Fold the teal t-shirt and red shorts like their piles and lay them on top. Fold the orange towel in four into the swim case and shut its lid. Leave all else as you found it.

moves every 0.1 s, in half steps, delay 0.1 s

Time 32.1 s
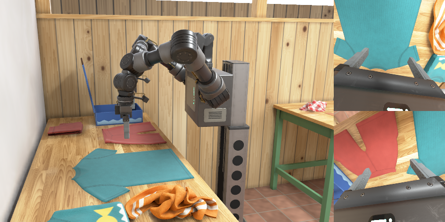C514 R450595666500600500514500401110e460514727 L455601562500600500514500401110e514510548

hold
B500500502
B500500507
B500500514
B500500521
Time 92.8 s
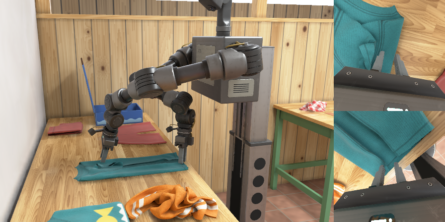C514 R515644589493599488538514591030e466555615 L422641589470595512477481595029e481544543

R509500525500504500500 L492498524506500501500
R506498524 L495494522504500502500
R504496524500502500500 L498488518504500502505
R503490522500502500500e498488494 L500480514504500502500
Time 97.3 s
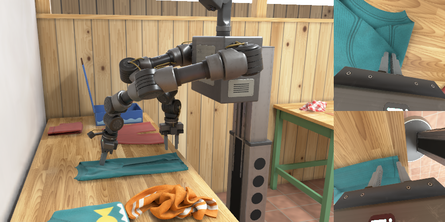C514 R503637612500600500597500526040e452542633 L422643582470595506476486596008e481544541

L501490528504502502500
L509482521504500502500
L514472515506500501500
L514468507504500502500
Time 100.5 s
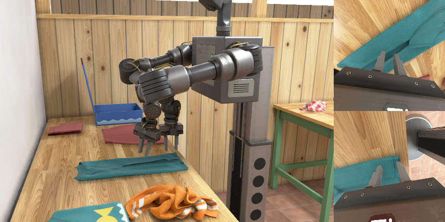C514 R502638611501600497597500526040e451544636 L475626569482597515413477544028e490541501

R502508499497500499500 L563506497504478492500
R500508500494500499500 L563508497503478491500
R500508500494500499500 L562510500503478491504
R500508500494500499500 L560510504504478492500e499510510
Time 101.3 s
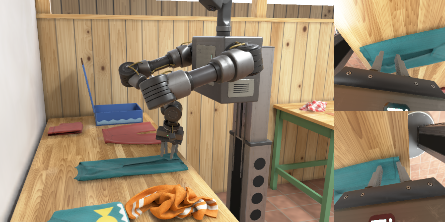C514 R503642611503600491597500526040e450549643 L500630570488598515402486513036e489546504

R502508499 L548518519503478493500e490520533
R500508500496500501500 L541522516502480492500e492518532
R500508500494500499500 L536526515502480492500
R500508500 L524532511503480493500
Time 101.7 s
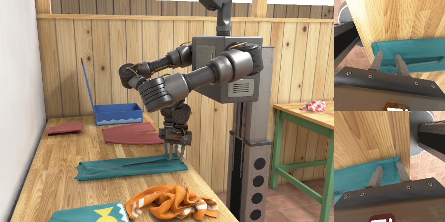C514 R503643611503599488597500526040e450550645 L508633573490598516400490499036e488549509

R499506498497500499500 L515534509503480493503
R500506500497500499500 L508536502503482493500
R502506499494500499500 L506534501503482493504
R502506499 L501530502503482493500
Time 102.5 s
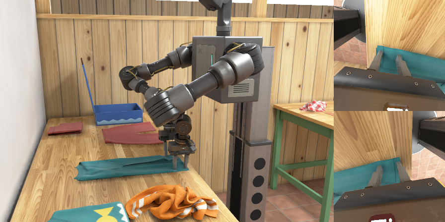C514 R503645611504598483597500526040e449554653 L512645575496599516403500474039e494561508

hold
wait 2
R500502500500500500494 L500504500500500500494
R498502501
hold
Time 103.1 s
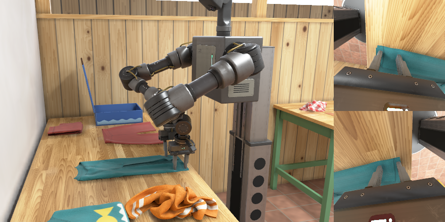C514 R503645611504598483597500526034e449554653 L512645575496599516404500474033e493561508

R498502501502500499497
R500502500502500499490
hold
R498502501 L497504499501500502493
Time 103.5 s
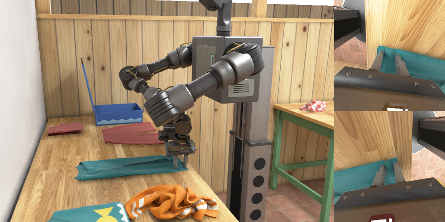C514 R503645611505598483597500526024e449554653 L512645575496599516404500474033e493561508

R496502501 L494504499
R493502497500500500496 L493504497500500500493
R492502498 L492504498
R492502498500500500493 L492504498500500500492
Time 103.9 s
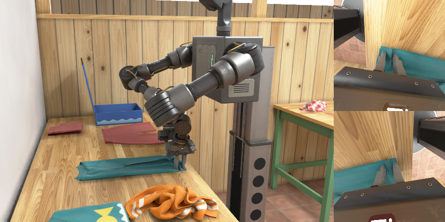C514 R502645610505598483597500526020e449554653 L511645575496599517404500473020e494560507

R492502498 L491504497
R492502498501500502494 L491504497500500500495
R491502497 L491504497
R492502498500500500500 L491504497
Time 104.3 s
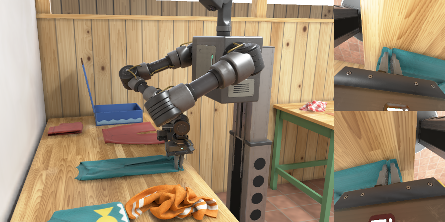C514 R501645610504599483597500526009e449553653 L510645574496599517404501473008e494560506

R489502498 L491504497
L491504497
R492504498
L493504497
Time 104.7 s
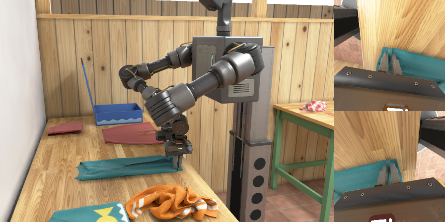C514 R499645610505598483597500526009e449553655 L509645574496599517404501473008e494560506

hold
hold
hold
R494492499499500503500e496486491 L494492499499502503500
R489480498 L491482497
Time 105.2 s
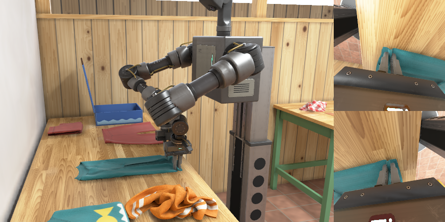C514 R499645610505598483597500526009e449553655 L508645574496598517404501473008e494560505

R486472497499500503500 L488472496499500503495
R485468495499500503500 L487468494499500503500
R485464495499500503500 L483464497498500504500
R482462495499500503500 L481464496
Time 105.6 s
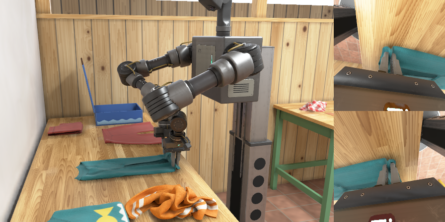C514 R496639609502598482597502526009e447545653 L506639573494598516404498474005e491553506

R478460495499500503500 L477460494499500503500
R476460497499500503500 L477460491499500503500e488454496
R474458493499500503500 L476458492499500503500e487450499
R474456493499500503500 L471456493499500503500
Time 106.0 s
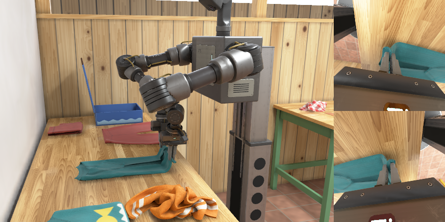C514 R492632608501598482597504526009e445538653 L502632572492598516404496473005e489547505

R468456492501502504500 L468454492498500504500
R465454490 L465454490498500504500
R463454488499500503500 L463454491499500503500
R461454488498500504500 L462456489499498503500
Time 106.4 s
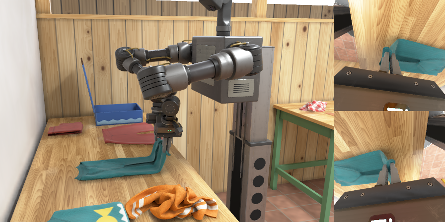C514 R485621606498598482597506525009e443525655 L494621570489598515404493474005e487534503

R456456488e497450517 L458456487499498503500
R453458487499500503500e499448517 L453458487498500504500
R448462486498500504500 L448462486499500506500
R444468487498500504500 L445466486
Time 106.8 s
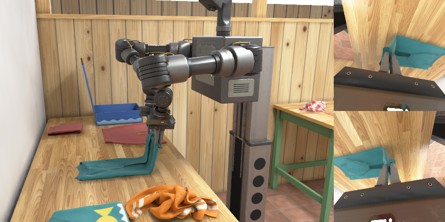C514 R475612603496598481596509525009e443515659 L485612567487598514404491473005e488525500

R440474485499500503500 L440472485499500503500
R436476482501500504500 L436476482499500503500
R436482482 L435482481499500506500
R434484483498502504500 L434484479e504482492
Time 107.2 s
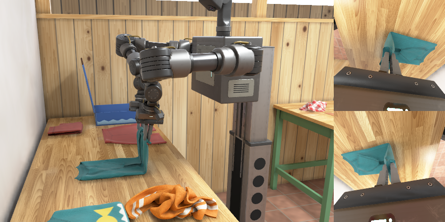C514 R462607600493598480596512525009e443511663 L472607564485598514404489473005e490521497

R433490482498502504500 L434490479499498506500e502488496
R433494482499500506500 L433496482e500494500
R433504482 L434506483501500504500
R436512482499500503500 L436512482499500506500
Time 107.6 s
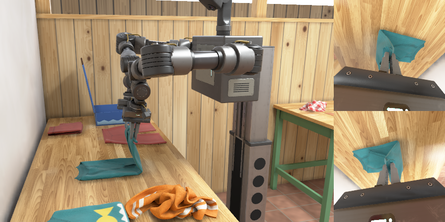C514 R448605596491597480596514525009e443511664 L458605560482598513405486473005e490520496

R439520483498500504500 L439518483
R441522484499500506500 L440522485498500504500
R441526486499502506500e500516486 L441526484498500504500
R442530485e501516483 L445530486499498506500
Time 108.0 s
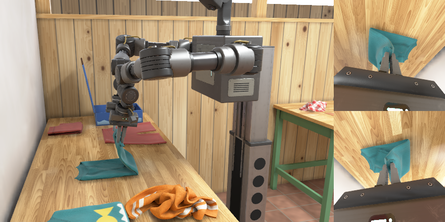C514 R435609593489597479596516524009e443515662 L445609556480597512405484473005e489523499

R447532485498500504500 L448534486
R451534487499500506500 L450534485499500506500e490516521
R455538489 L453536487
R457540490498500504500 L459538489499500506500
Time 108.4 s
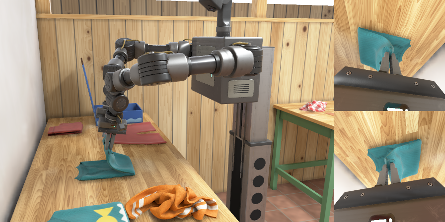C514 R424616590486597479595519524009e443520657 L434616553477597512406481473005e487527503

R463542491498500504500 L462542489
R465540490499500506500 L465540490499498506500
R467538490 L467540490
R471538493499502503500 L470538491
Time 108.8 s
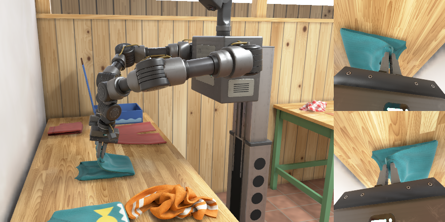C514 R416625588484596478595521524009e444527653 L426625551475596511406478472005e486534507

R472534494498502504500 L472536494498500504500
R477534494499500506500 L475534495499500506500
R478532495 L478532495
R482530495499500503500 L481530493499500503500
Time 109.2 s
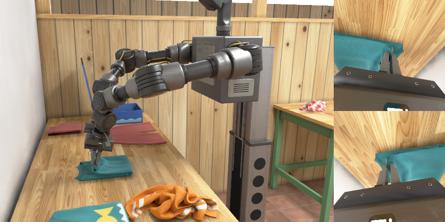C514 R411631586482596477594523523009e445532651 L421632550473596510407477473005e485538511

R484526494498500504500 L484526494498500504500
R486524497 L486522497
R490514499 L492514498499500503500
L497506499
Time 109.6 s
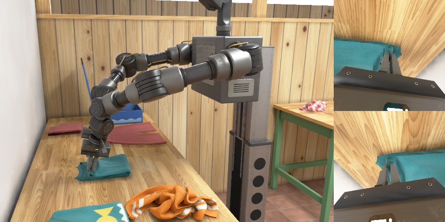C514 R408637585480595476594525523009e446537648 L417637549471595510407475473005e485542515

hold
hold
hold
R501502502 L503502501
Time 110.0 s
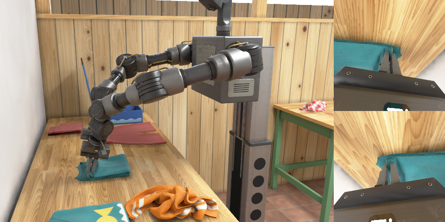C514 R407638585480595476594525523009e446538648 L417638549471595510407474473005e485543515

R504506502 L503504501
R506508501502500499500 L504508499501500497500
R504508502 L506510498
R505508504 L507510500
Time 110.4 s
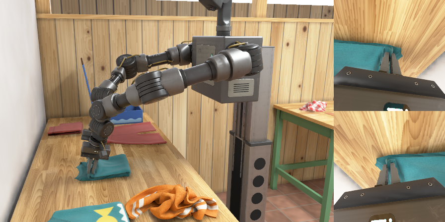C514 R408639586481595477594525523009e446539647 L418640549472595510407475473005e485544515

R505508504499500498504 L506508498500500500514
L504504499501500497504
R501502502502500499513 L503500501501500497516
R503500501 L503498501500500500500
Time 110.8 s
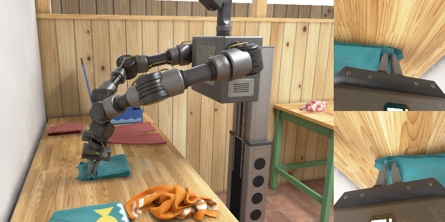C514 R409640586481595477594524523022e446539648 L419641549473596510407477473009e485544515

R503498501500500500508 L503498501498500501521
L502498499500500500500
R503498501
hold
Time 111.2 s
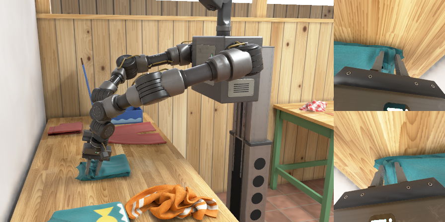C514 R409640586481595477594524523030e446539648 L419640549473596510407476473030e485544514

R499498498 L500500500500500500497
R488500496499500503500 L492502498499500503500
R480504494499500503497 L481502496
R477506494499502503500 L475504495498500504500
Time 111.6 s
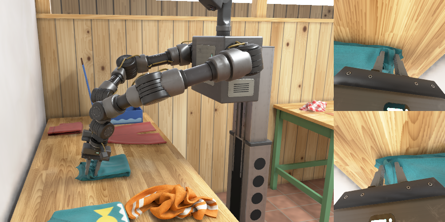C514 R407640586480595477594525523030e447540647 L417641548472595510407475473027e485545516

R476504492499500506500 L473504496499500506500
R475504490499500506500 L475504495499498506500
R475502490499500506500 L472502494499498506500
R475500490499500506500 L472502494499500506500
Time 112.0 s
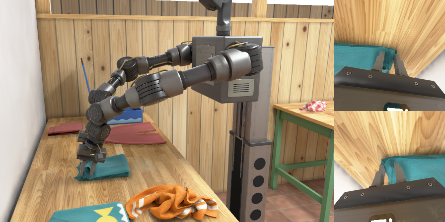C514 R402641584477594476593528523027e448542644 L412641547468594509408472472027e484546520

R474500493499502506500 L474500493499500506497
R474502493499502506500 L473502496499500506496
R475502490499500506503 L473502496499500506500
R475502490499500506500 L474502493499498506500
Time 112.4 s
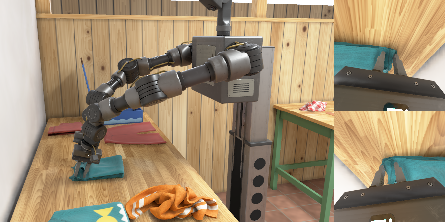C514 R397641582474593476592532522028e449544640 L406642546465593508409468473023e484548525

R473502491498500504496 L474500493499498506500
R475502490499500506500 L472502494498500504500
R476498492499502506500 L473500496498500504500
R480492494497502507500 L478492495497500507500
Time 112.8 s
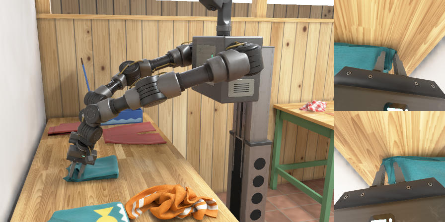C514 R391641580470592475591535521024e452546635 L401642545462592507410465473023e483550533

R482486498 L484486494
R490480499499500506500 L491478494499500506500
R494474499499500506500 L495476496499498506497
R497472502499500506503e485466517 L497472495499498506496
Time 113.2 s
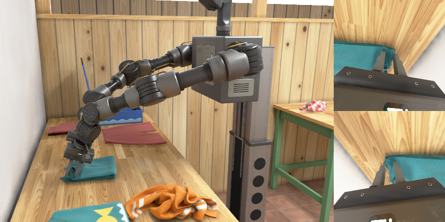C514 R389638580467591474590538521024e451545636 L399638544459591506412462473023e483549531

R498474504e488470515 L499474498501500504509
R501484504498500501497 L501484497499500503500
hold
R500500500500500500500
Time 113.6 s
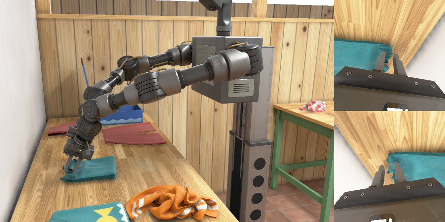C514 R389634581465590473589540520023e448540640 L398634543456590505413459472022e483545524

hold
R500500500
hold
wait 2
R502494511503500498504 L505496504501500497505
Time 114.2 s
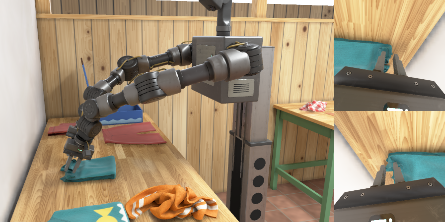C514 R388634581465590473589540520022e449540640 L398634543456590505413459472022e483545525

R503490522506500494503 L510492508501500494500
R501484531506500491500 L512490511502502492500
R503484537506500491500 L514492515502502492508
R505482540506500491500 L517490515500500493500
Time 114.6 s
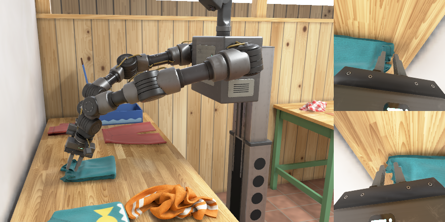C514 R389632585469592476591536522025e448538641 L400633545460592507411463473022e482544525

R507482543506500491505 L518490517500500493511e496480501
R510480548508500490500 L519492518502500492500
R519482550508500490507 L520494520502500492504
R522484552508500490500 L521494522502500492500
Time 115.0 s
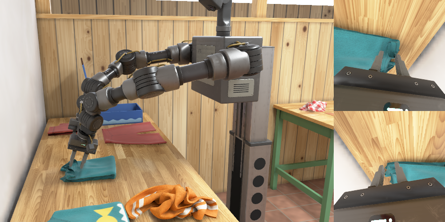C514 R390628595475595481593529523032e445533647 L404632549465594507409469472037e482541525

R525490553508500490503 L523494523502502492505
R531490551508500490500 L523496523502502492500
R537492550508500490500 L523498523501500490504
R539492549508500490500e494474535 L521500529502500489500
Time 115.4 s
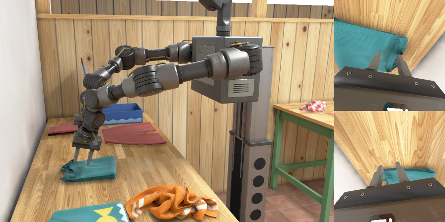C514 R397626607483598487595520525035e443526658 L409631554472596508407475473046e481539527

R540494546508500490505 L523502531503502491504
R545496542507500488500 L521506529502502492500
R544496538507500488500 L520508527502500492505
R544496534508500490500 L517510530501500490500
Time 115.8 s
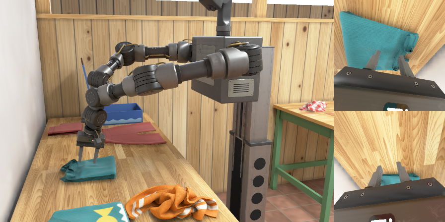C514 R406624616490599492596512525040e443522665 L413632560478597510406481473055e480539531

R543496529508500490504 L517512530501500490504
R539498527508500490500 L516514528502500492500
R536500522508500490500 L515516523502500492503
R533500517506500491500 L513522516502502492500
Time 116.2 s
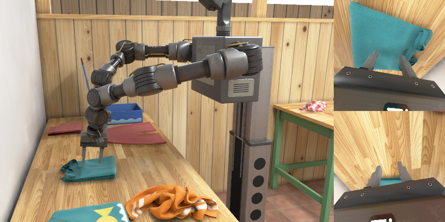C514 R413624621495600496596505526044e443521668 L416634565484598511405487473062e480541536

R527498511506500491500 L509526511502502492503
R514498507 L507528507502500492500
R507500503502500499504 L506526506502500492503e509526561
L503526501500500493500e512530559
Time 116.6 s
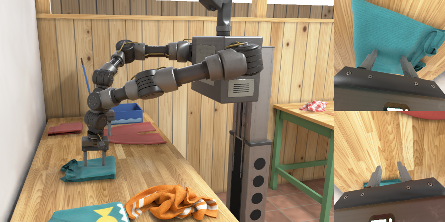C514 R418624623500600500597500526044e443521668 L418640567490599512404494473068e481545545

L499520503501500494500
R500500500500500500497 L496514505501500494500e508518523
L498510501501500494500e499498496
L505510497e497494488
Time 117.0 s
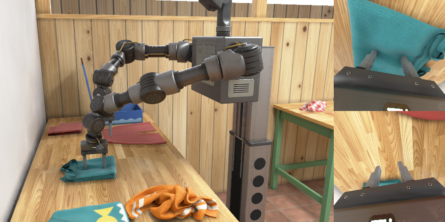C514 R418624623500600500597501526045e443521669 L418643568496599513404499474068e483550554

L503506498502500499505e499498491
Le501502497
L502502499
L502502499500500500497
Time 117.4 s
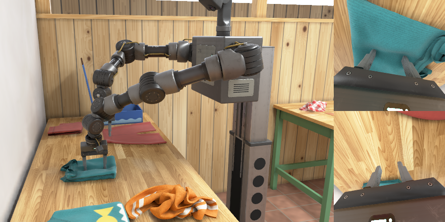C514 R418624623500600500597500526045e443521669 L418644568496599514404500473072e483550553

hold
hold
L504502499497510499500
L507500500497520499500e502502506
